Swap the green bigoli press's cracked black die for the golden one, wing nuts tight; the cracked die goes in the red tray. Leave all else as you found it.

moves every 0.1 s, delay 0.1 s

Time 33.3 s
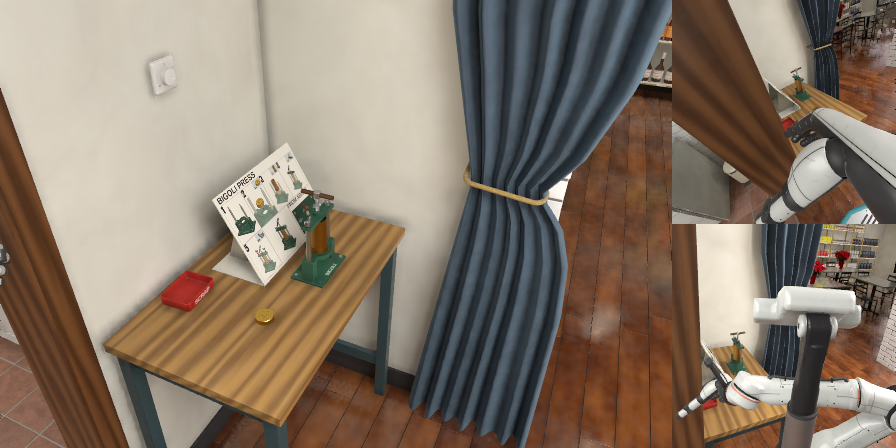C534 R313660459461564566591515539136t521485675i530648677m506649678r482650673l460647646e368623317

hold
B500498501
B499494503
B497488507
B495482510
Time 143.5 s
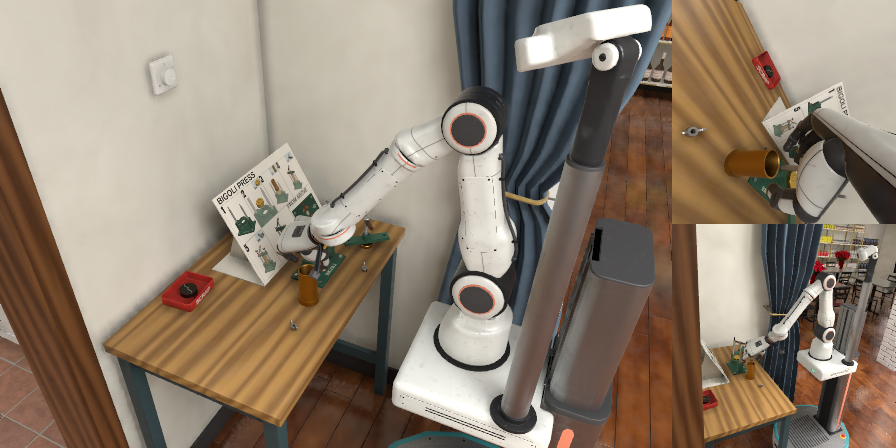C534 R483730541522587545410500544042t521523672i521610673m509562605r486557594l470556585e562596471

hold
hold
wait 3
R501499501
hold
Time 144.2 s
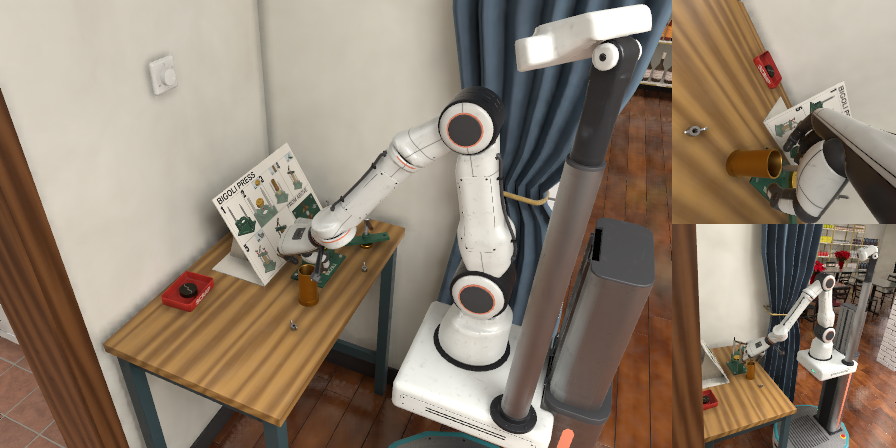C534 R483731541522587545410500544042t521523672i521610673m509562605r486557594l470556585e562596472

hold
R501510500
R501520501
R501522501
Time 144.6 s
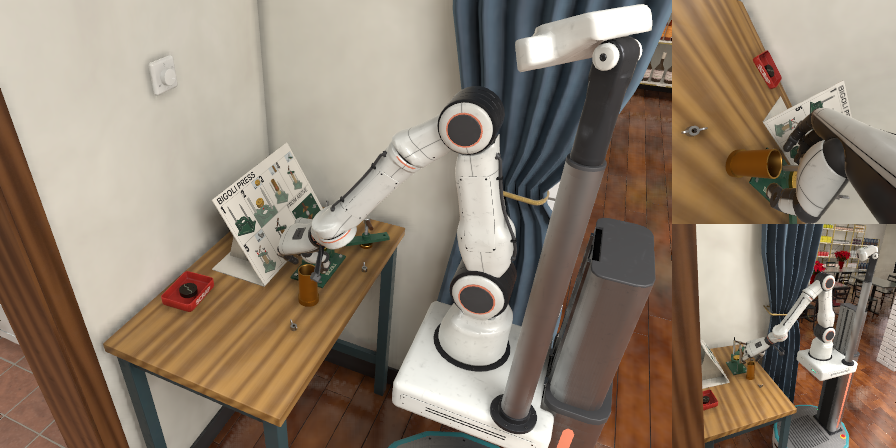C534 R483734541522587545410500544042t521523672i521610673m509562605r486557594l470556585e558597473

R501516500
R502508499500500500500
hold
R501499500
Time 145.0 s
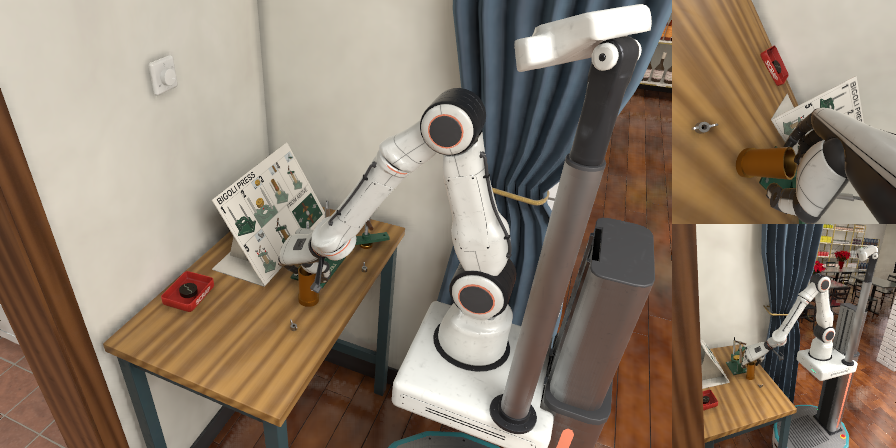C534 R483739542522587545410500544042t521523672i521610673m509562605r486557594l470556585e555598475

Rt500504494i500495491
Rt500505490
Rt501504490i501496491
Rt501503491i502496491
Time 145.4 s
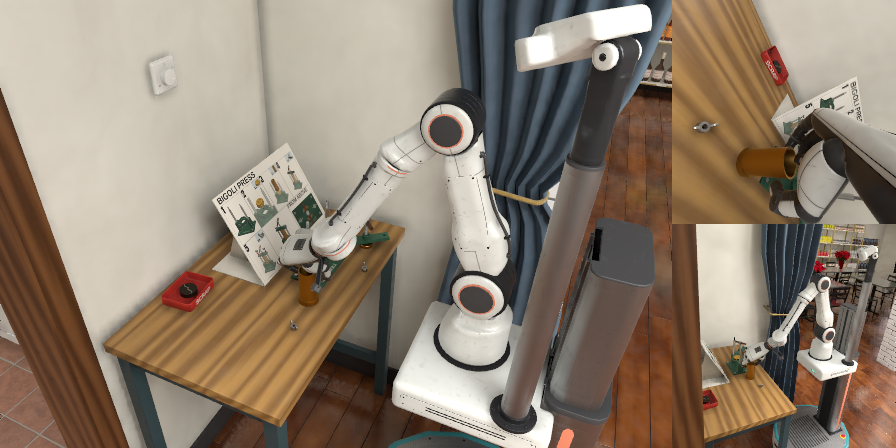C534 R483739542522587545410500544034t522528664i522605664m509562605r486557594l470556585e555598475

Rt502504492i502496493
Rt501504495i500501500
Rt501504497i499501503
Rt499502503i500495498m500500499l500500499
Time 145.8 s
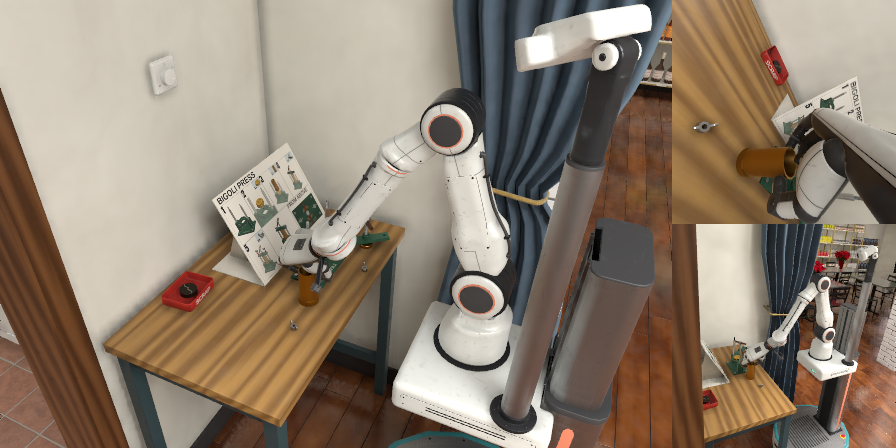C534 R484739542522587545410500544030t523532655i523604660m509562605r486557594l470556585e555598475

R500499500t500510501i502486493m500500496r500501496l500500497
Rt501518498i504480491m500499495r500500496l501500496
Rt502521494i503480492m500500495r500500496l501501496
R501497500t502521493i503481492m500500495r500500496l501501496
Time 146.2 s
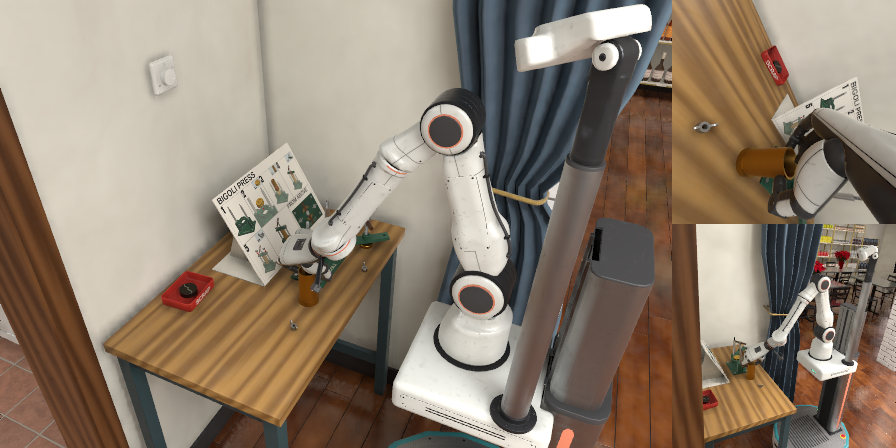C534 R483739542522587545410500544026t522533658i523600657m509561600r486557590l470556581e555598475

R501493500t503521490i503480492m500500496r500500496l501501496
R500490500m500500496r500501496
R500487500m500500496r500501496l500501497
R500483500m500500496r499501496l500501497
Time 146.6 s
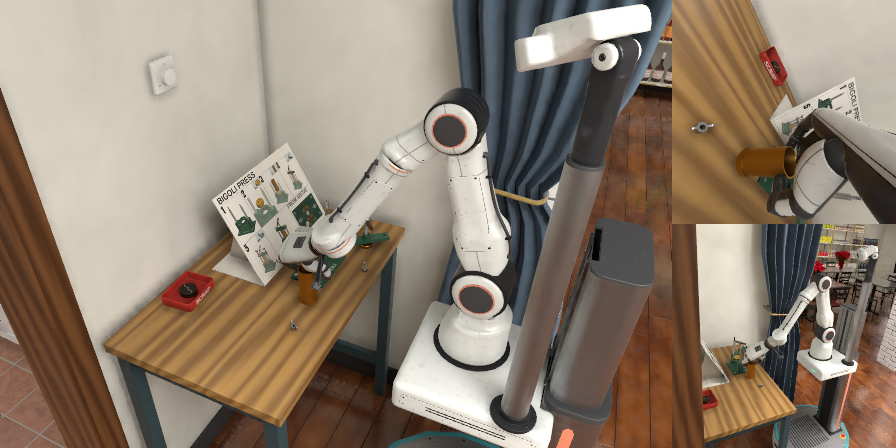C534 R483737542522587545410500544026t524534655i523601657m509562595r486558585l470557576e557598474

R500485500t501520493m500500496r499501496l500501497
hold
R501498499m500501497r500502498l500501498
hold
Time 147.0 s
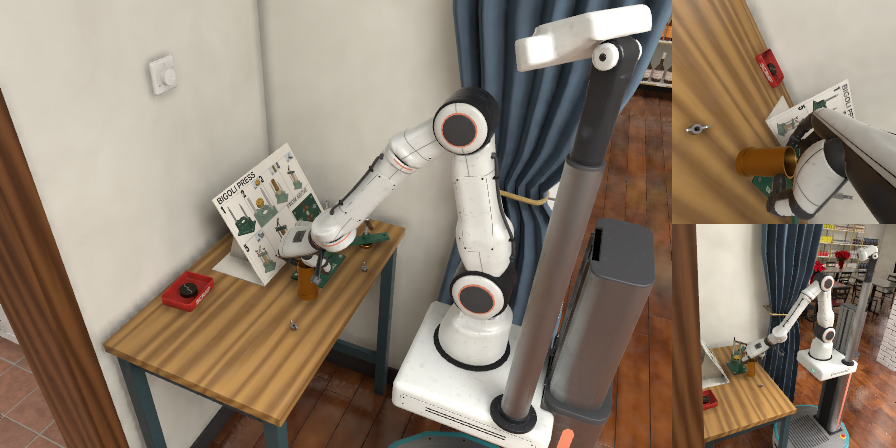C534 R483733542522587545410500544026t524534655i523601657m509562590r486559581l469559573e560597473

Ri503480493m500502498r500502499l500501499
R500490500
R500477500
R501462500
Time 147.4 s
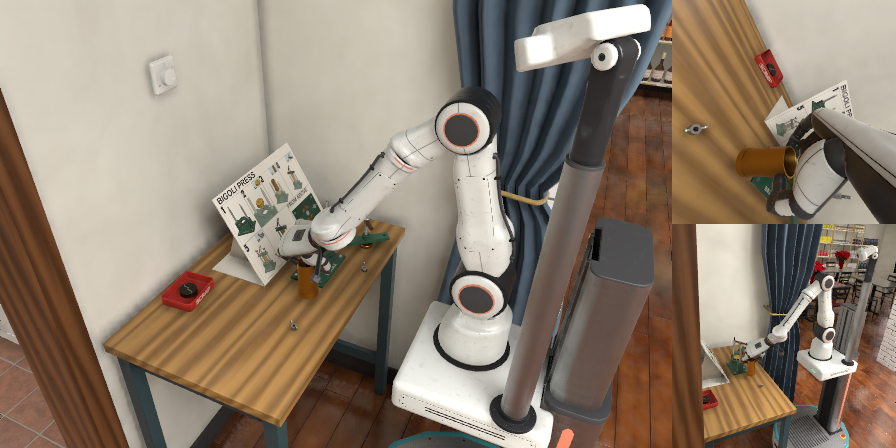C534 R483729542522586545410500544027t524534655i523601657m509564589r486560580l469559572e563596471

R501452500
R501445503499499500500
R502444507499498500500
R502446511500496500500
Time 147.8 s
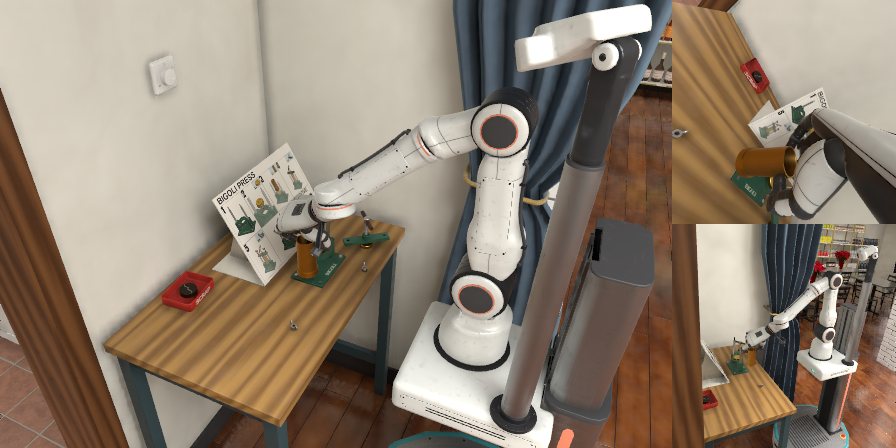C534 R484710543521587545410500543027t524534655i523601657m509564589r486560580l469560572e575594465

R503453515500494499500
R503457519499493500500
R504467521499492500500
R505476521500492500500
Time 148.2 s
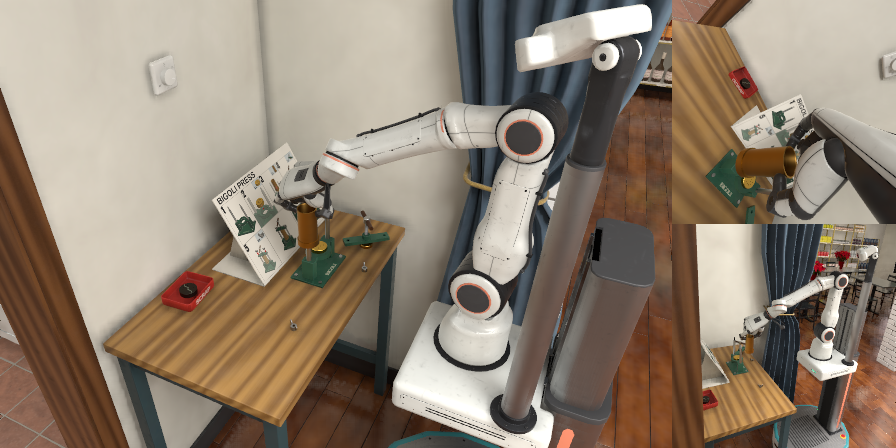C534 R485690551516587547405500533027t524534655i523601657m509564589r486560580l469560572e585595459

R505480522500491500500
R505481522500491500500
R505487522500491500500t501520492r499501499
R505493522500491500500
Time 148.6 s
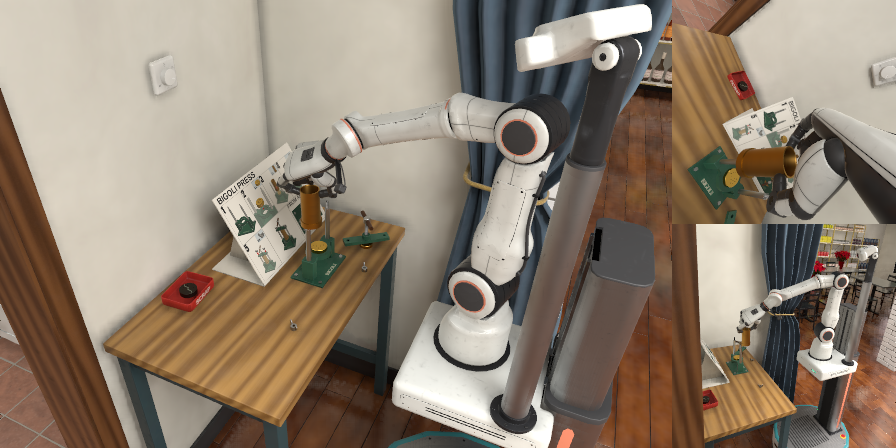C534 R486683559511587549402500521027t524534655i523601657m509564589r486560580l469560572e584595458

R505495523501491501500
R506495524501491501500
R506502523500491501500
R506517523500490501500
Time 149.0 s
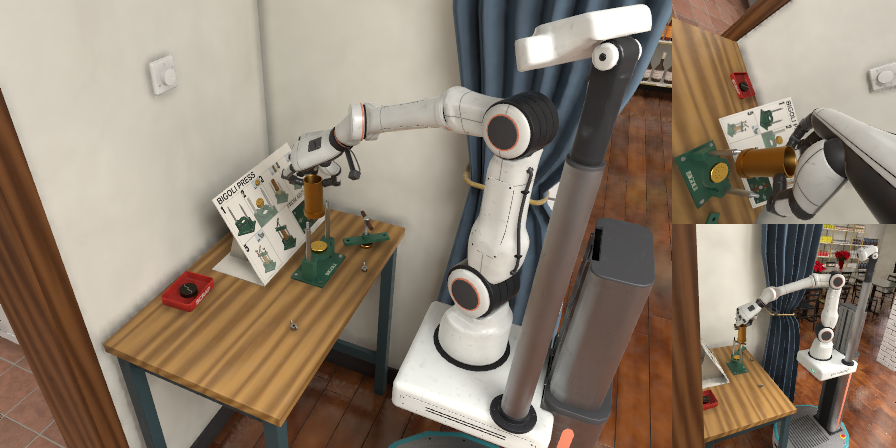C534 R488683571503586550400500506027t524535655i523601658m509564589r485561579l469560572e579594463

R505529523501491500500
R505538518501493500500
R503543510500495500500
R503542504
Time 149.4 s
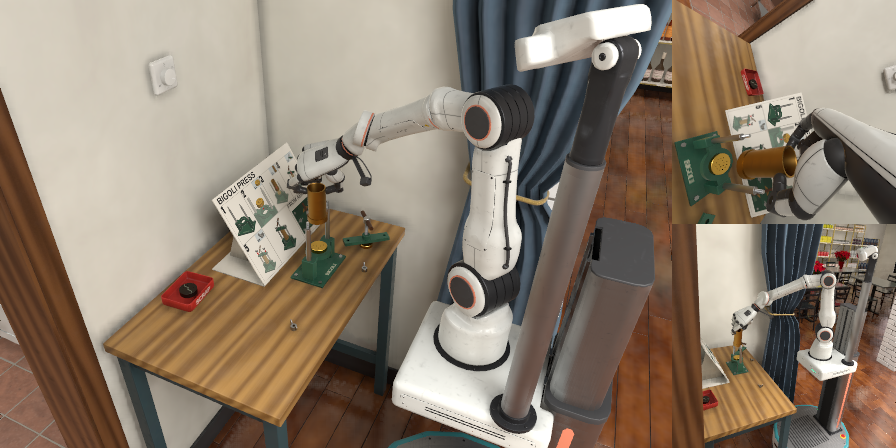C534 R490699579497586550400500495027t524535655i523601658m509564589r485561579l469560572e572595475

R502536500
R501529498
R501524497
R501513497
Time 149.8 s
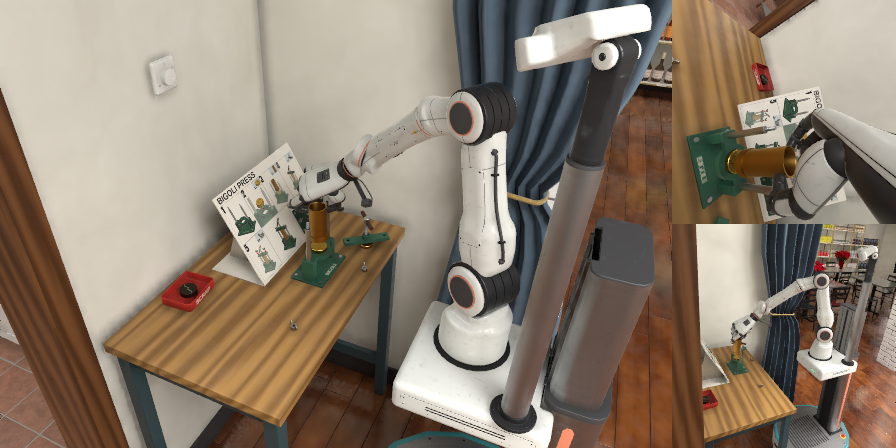C534 R490713580497586550400500494027t524535655i523601658m509564589r485561579l469560572e568597482

hold
hold
hold
R500498499
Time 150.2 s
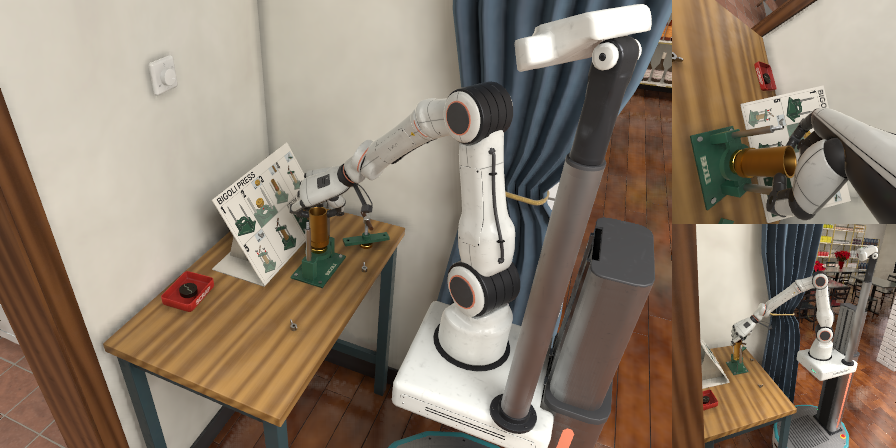C534 R490714579497586551400500494027t524535655i523601658m509564589r485561579l469560572e567597482

hold
hold
R500498498t500520491i503480493
hold
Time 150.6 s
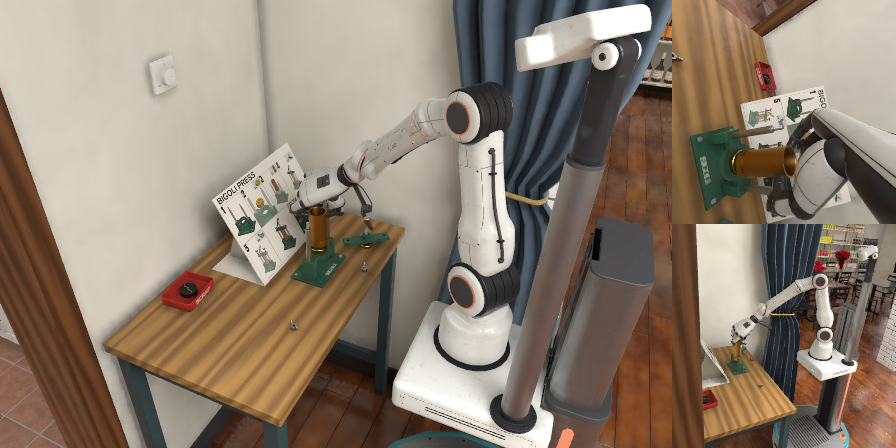C534 R490715579497586551400500494026t524535654i523601658m509564589r485561579l469560572e567597482

hold
hold
R501501499500499503500
R502504500499500505500
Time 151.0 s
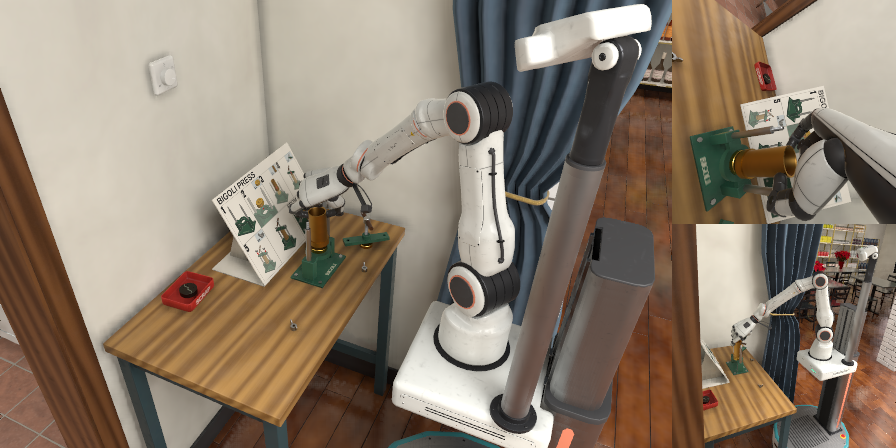C534 R489715579495586551400498494026t524535654i523601658m509564589r485561579l469560572e567597482

R503505501
R502504500500500501500
R501504499
R501504498
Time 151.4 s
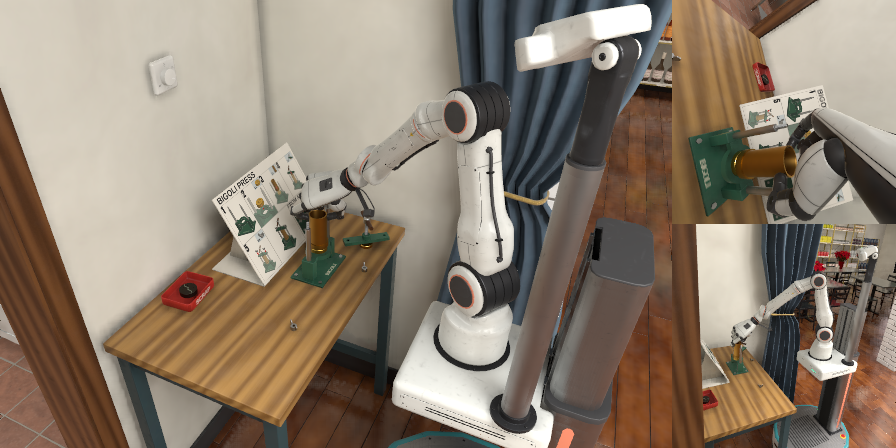C534 R490718580493586550400496494026t524535654i523601658m509564589r485561579l469560572e567598484

R500503499
R500503499
R501502499
R501501498
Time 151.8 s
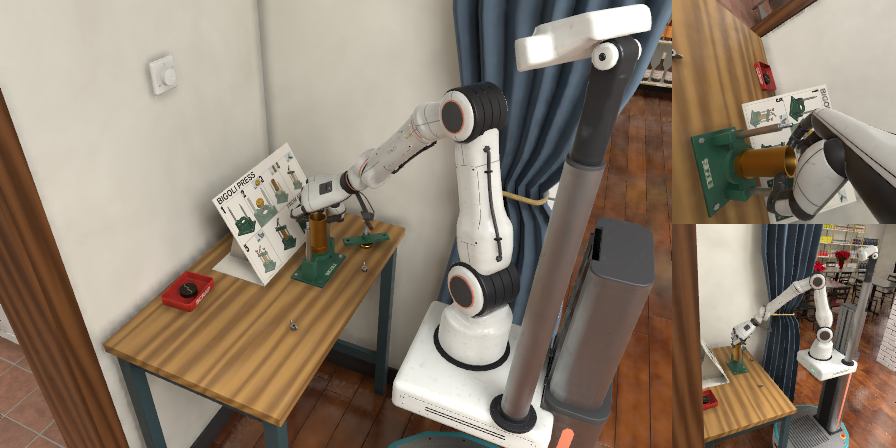C534 R490720580493586550400496494026t524535654i523601658m509564589r485561579l469560572e566598486

R501499499500500501500
hold
R501498499
hold
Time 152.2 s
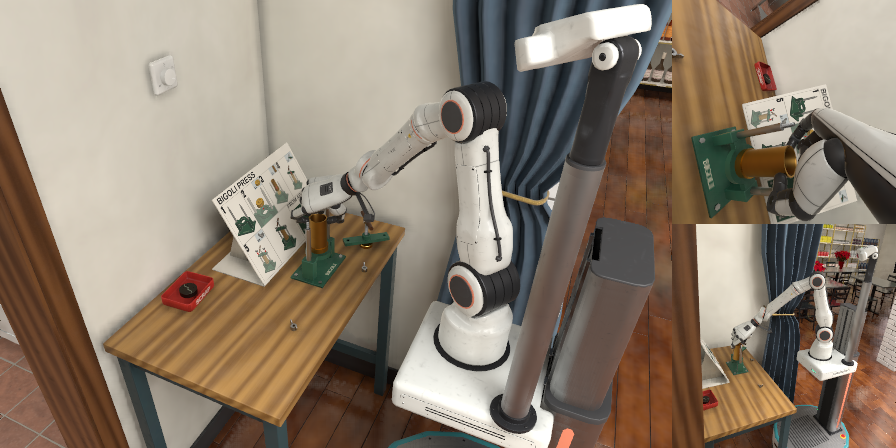C534 R490720579493586550400495494027t524535654i523601658m509564589r485561579l469560572e566598486

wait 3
R501498499
hold
hold
R501499499t500510497i502489497
R501498499t499500500i500499500
R501497498t500499500i500501502
R501497498t500499500i499501504
R501497498t500499501i499501505
R501497498t499498502i499502506
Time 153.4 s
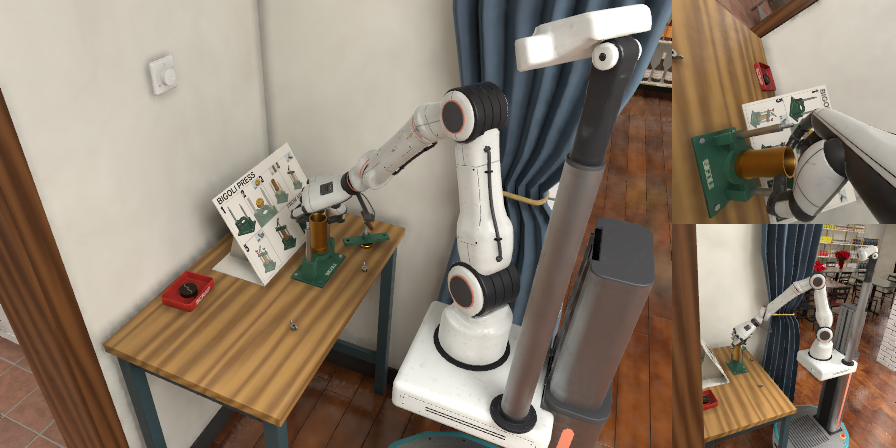C534 R490720579492586550400495494030t524533654i522604662m509564589r485561579l469560572e566598485

R501495499t499493514i500504513m500499506r500498505l501497503
R501491499t497492516i500503510m500497510l500498504
R501480499t496495512i500503504m500498512r500498510l501497508
R501469500t499500502i500499494m500500511r500498511l501498510
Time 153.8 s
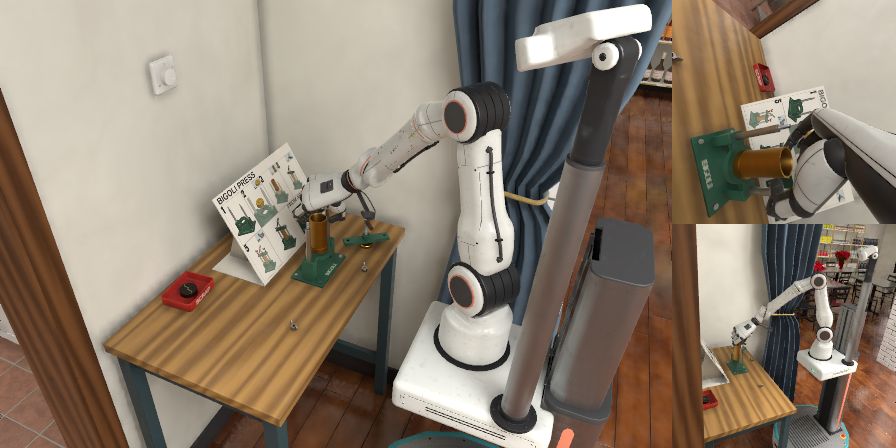C534 R490717579493586550400495494039t522525669i522608674m509561597r486559584l469557576e568597482

R507460505499501500500t502507491i501494484
R515457512498501499500t503506485i502490484
R528471523496502498500t502508486i501497491
R539491531495503498500t499504498i500497501m500500499r500500498l501500499
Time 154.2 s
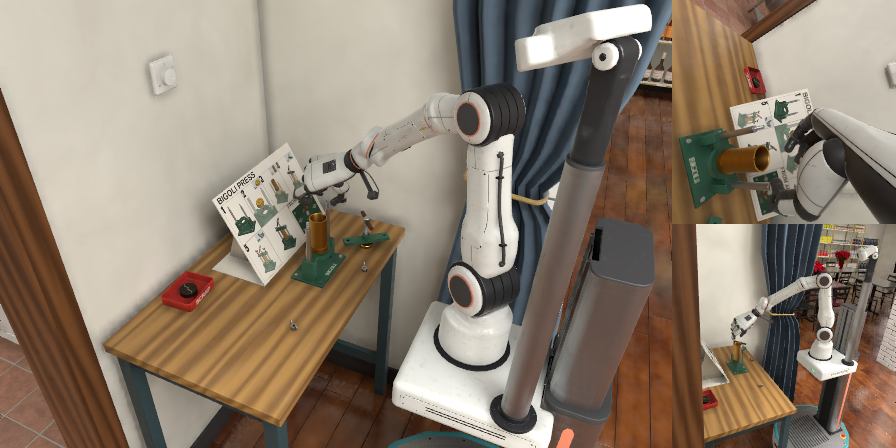C534 R493702581493586550400495494029t523531662i523601659m509562605r486557594l470555585e572596476

R544510535494504498500t499499499i500498499m500500501r500500499l501500500
R543519534494504498500t500500498
R542525533495504498500t501501497m500500501r500500501
R539527531496504498500t501500500i500499500
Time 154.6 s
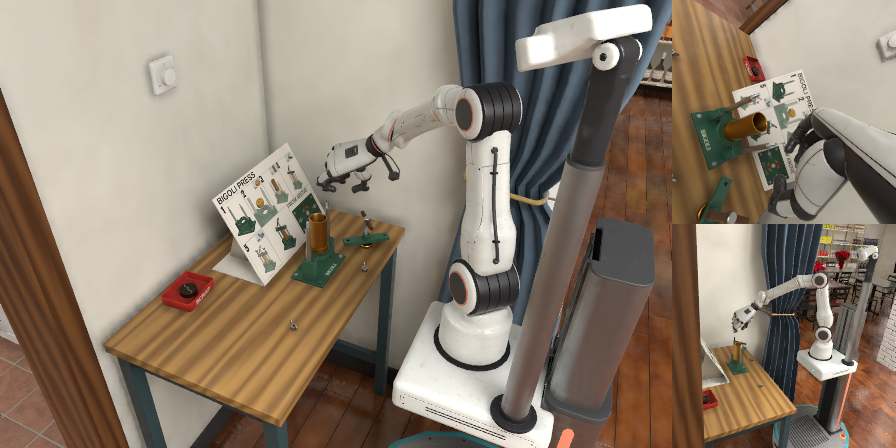C534 R513704596497591542400497500025t523534655i524598656m509562606r486557593l470555585e572598489

R533533525496503498500t501502500
R526538519497502498500
R517539512499502499500
R509534506
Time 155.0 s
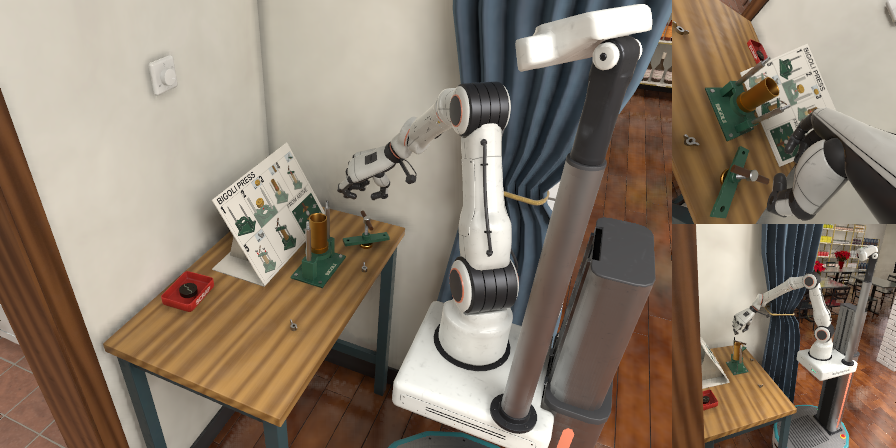C534 R527720607501593536400499504023t524535655i524597657m509562606r486557594l470555585e573604503

R504529501
R501523499
R500512498
R500503498500500500500
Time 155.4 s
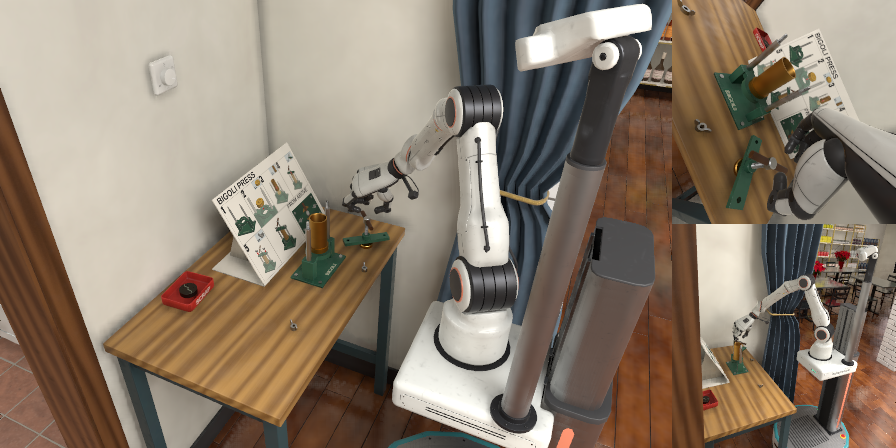C534 R528731608501593536400499505023t524536655i524597657m509562606r486557594l470555585e572607509

hold
hold
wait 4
R499499499
hold
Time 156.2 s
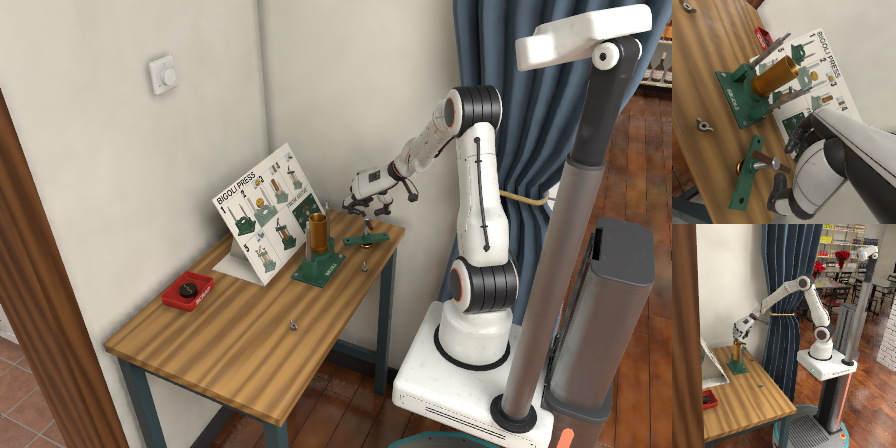C534 R528732608501593536400499505023t524536655i524597657m509562606r486557594l470555585e572607509

R500499499
hold
R501504499
R501513500
R501517501500499499500
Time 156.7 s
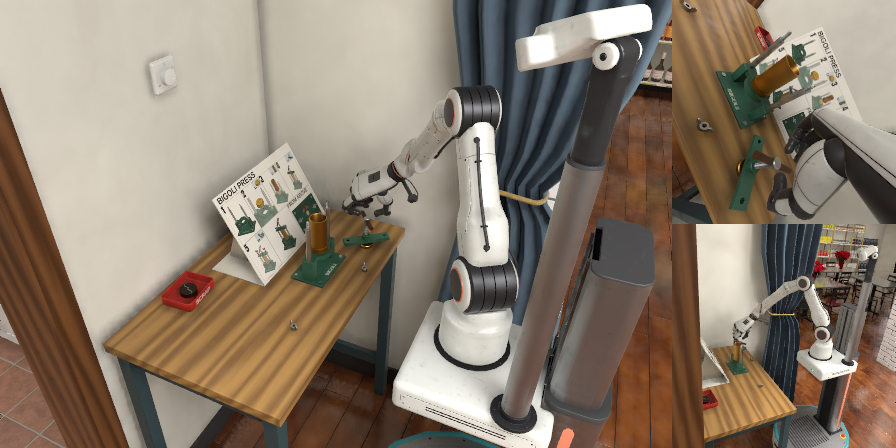C534 R528734608501593536400499505023t524536655i524597657m509562606r486557594l470555585e572608510

R500515501
R500509499
R500504498
hold
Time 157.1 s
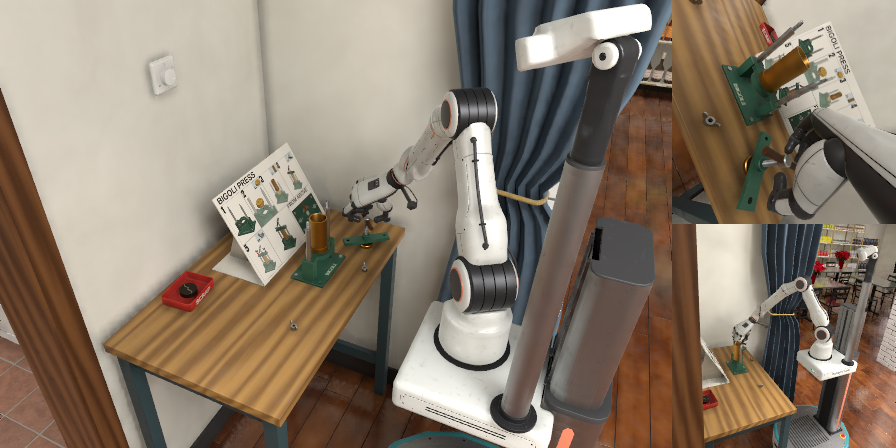C534 R528739608502593536400500504023t524536655i524597657m509562606r486557594l470555585e571610513

hold
Rt501505500i501495500
hold
Rt500504500i500495500
Rt500502500i501495500
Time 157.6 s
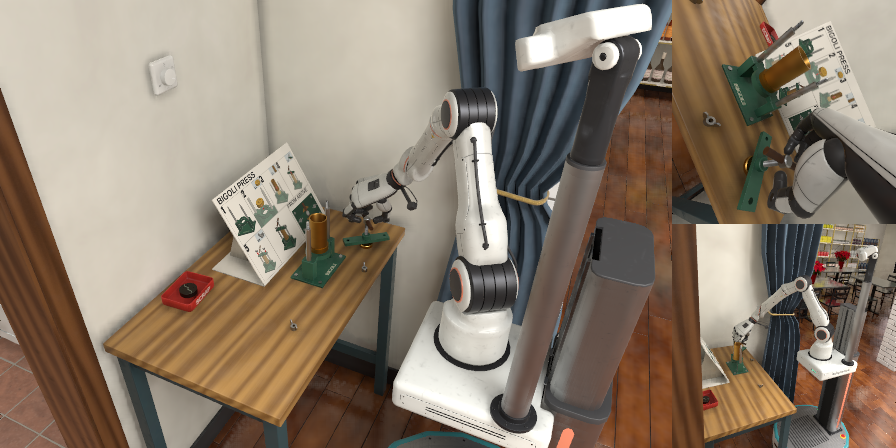C534 R528739608502593536400500504016t525540655i525593657m509562606r486557594l470555585e571610513

Rt500502500i501495500
Rt500502500i501495500
Rt500503500i500495500
Rt500504500i500499500
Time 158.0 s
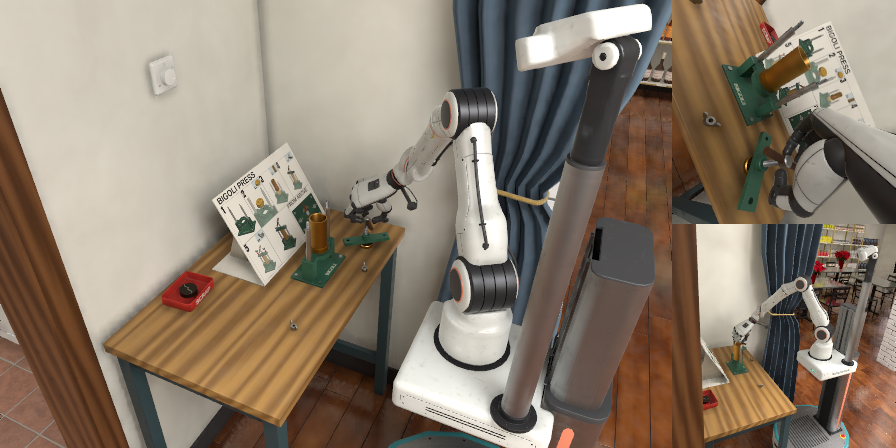C534 R528739608502593536400500504012t525542655i525588657m509562606r486557594l470555585e571610513

hold
Rt500504499
Rt500504499
hold
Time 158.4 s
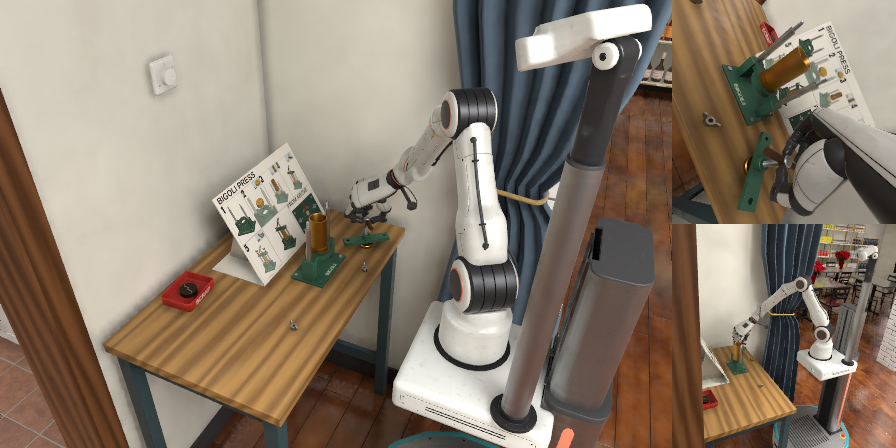C534 R528739608502593536400500504007t525547655i525588657m509562606r486557594l470555585e571610513

R501498499t501505497i501492496m500500498r500500498l500501498
R500496499t501512494i502485492m500499495r500500496l500500496
R500493499t502517491i504480489r500500496l501500496
R500490500i504482490m500500495r500500496l501501496
R500486499t501518492i503481491m500500495r500500496l501501496
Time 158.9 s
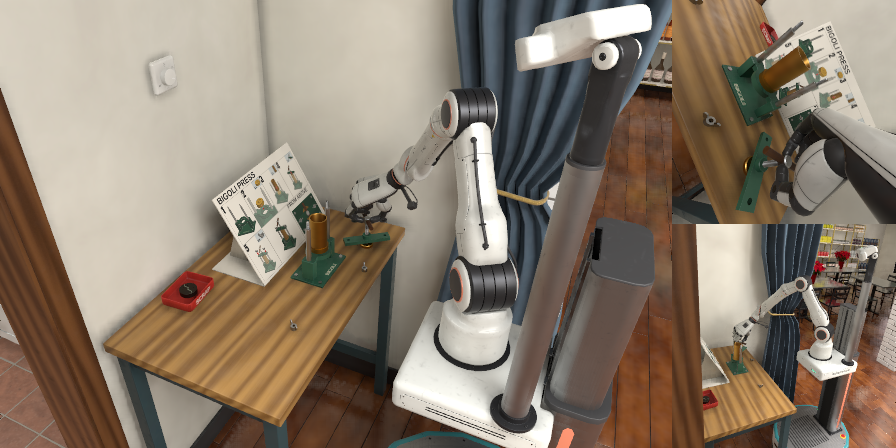C534 R528738608502593536400500504003t525548654i527585656m509561601r486557590l470555581e572609512

R500484499i502481490r500501496
R500484499m500500496r500501496l500501497
R500490499m500500496r500501496l500501497
hold
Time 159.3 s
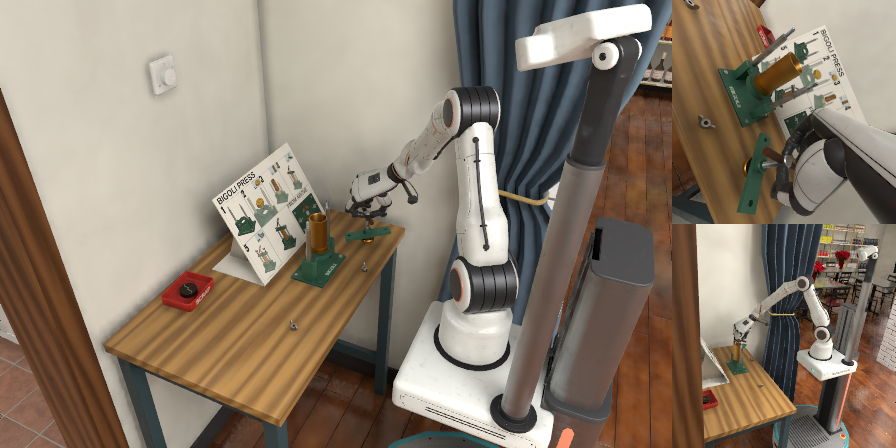C534 R528733608502593536400500504003t525549654i527585657m509562595r486558585l470557577e572608509

Rt502518491m500500496r500501496l500501497
hold
R500490498m500501497r500502498l500501498
R500477498
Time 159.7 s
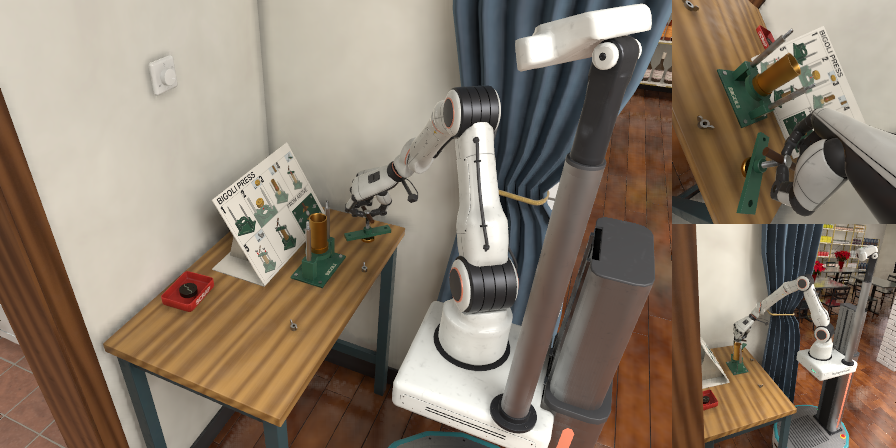C534 R528733608502593536400500504003t525549654i527585657m509562591r486559581l469558573e572607509

R499462498m500502498r499502499l500501499
R498451497500499500500
R495445495499496500500
R491445491499494500500
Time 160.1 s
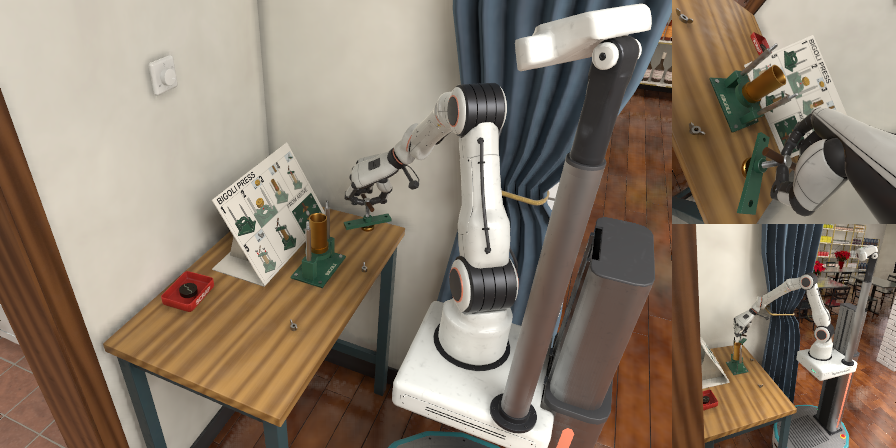C534 R528719608501593537400500503004t525549654i527585657m509564589r486560580l469559572e573603502

R485447487499490501500
R478450482498486501500
R472456478498482501500
R467462474498479501500
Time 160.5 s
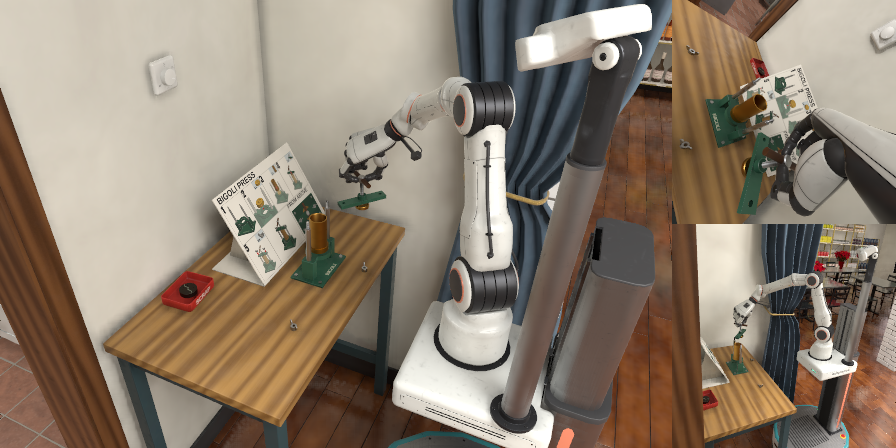C534 R519694601494593536401499485004t525549654i527585657m509564589r486561580l469560572e573600493

R464469471498477501500
R461475469498475501500
R460481468497474501500
R462485470497475502500
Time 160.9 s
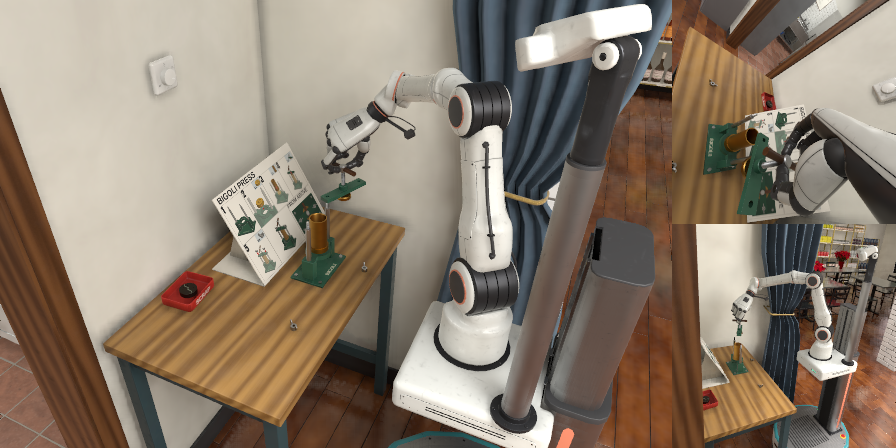C534 R503682589481593531413498452004t525549654i527585657m509564589r486561580l469560572e569601495

R467494474497478502500
R475509481498484501500t503518492r500501499
R484520487498490501500
R493522493
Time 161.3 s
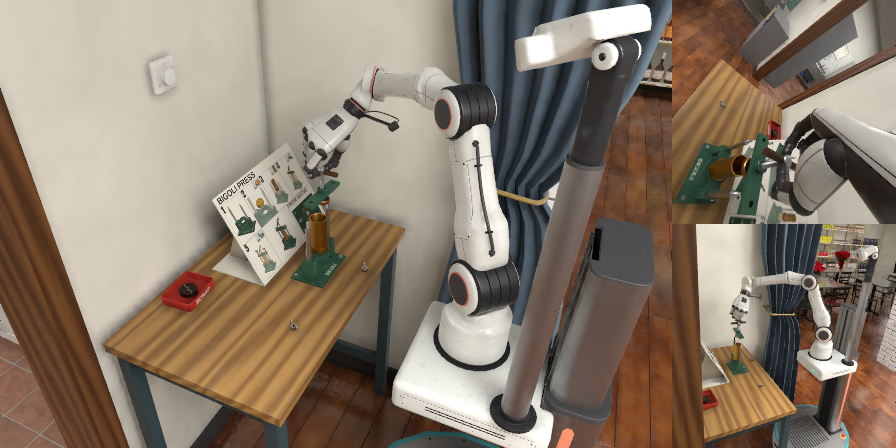C534 R490682580473594523429496430004t525549654i527585657m509564589r486561580l469560572e565603499

R500514497499499501500
R502505498
hold
hold
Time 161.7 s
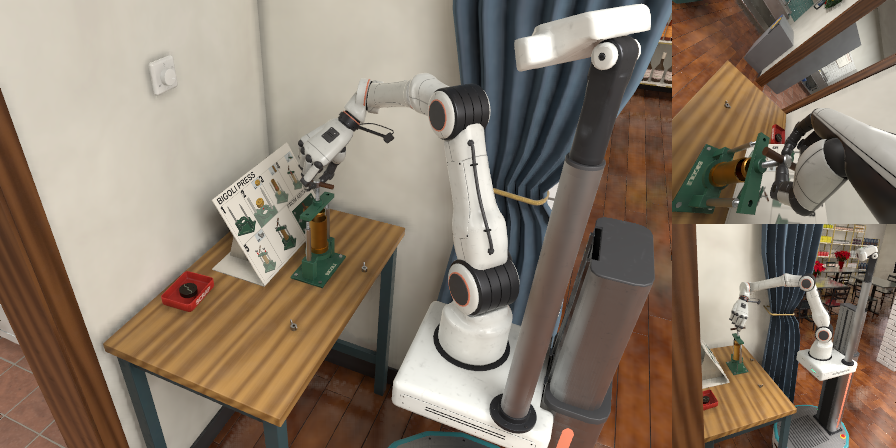C534 R488689578471594521431495427004t525549654i527585657m509564589r486561579l469560572e563604501

hold
hold
hold
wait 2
R501499499500498500500
